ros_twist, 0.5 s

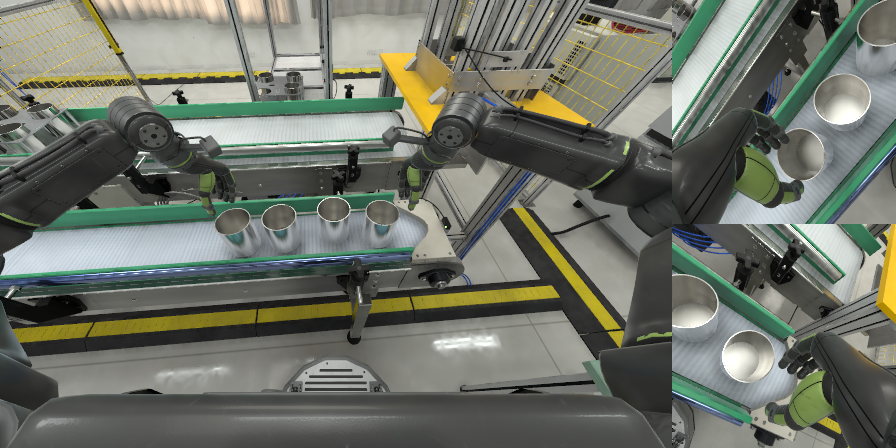R 493 -178 195, -30 0 -96, 95 4 -30, 47, tips 15 17 124, 21 78 126, 4 79 126, -12 78 121, -28 78 109. L 475 280 196, -30 7 -95, -93 22 30, 50, tips 15 -14 124, 21 -79 126, 4 -80 125, -12 -81 122, -28 -80 110. Base. Head 0 52. Camera 99 0 594, 62 0 -79, 0 -100 0

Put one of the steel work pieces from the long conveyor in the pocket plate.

right_twist: {linear: {x: 0.111, y: 0.185, z: -0.053}, angular: {x: 0.00, y: -0.01, z: -0.48}}
right_gripper: {position: 0.040}
right_thumb: {thumb_x: 0.000, thumb_y: 0.005, thumb_z: 0.000}
right_index: {index_x: 0.000, index_y: -0.006, index_z: -0.001}
right_middle: {middle_x: 0.000, middle_y: -0.005, middle_z: -0.001}
right_ring: {ring_x: 0.000, ring_y: -0.003, ring_z: 0.000}
right_little: {little_x: 0.000, little_y: 0.000, little_z: 0.000}
left_twist: {linear: {x: 0.091, y: -0.006, z: -0.062}, angular: {x: 0.01, y: 0.00, z: 0.13}}
left_gripper: {position: 0.042}
left_thumb: {thumb_x: -0.001, thumb_y: -0.002, thumb_z: 0.000}
left_index: {index_x: 0.000, index_y: 0.008, index_z: 0.000}
left_middle: {middle_x: 0.000, middle_y: 0.009, middle_z: 0.000}
left_ring: {ring_x: 0.000, ring_y: 0.006, ring_z: 0.000}
left_little: {little_x: 0.000, little_y: 0.006, little_z: -0.002}
cmd_vel: {linear: {x: 0.000, y: 0.000}, angular: {z: 0.000}}
head: {pan: 0.00, tilt: 0.00}
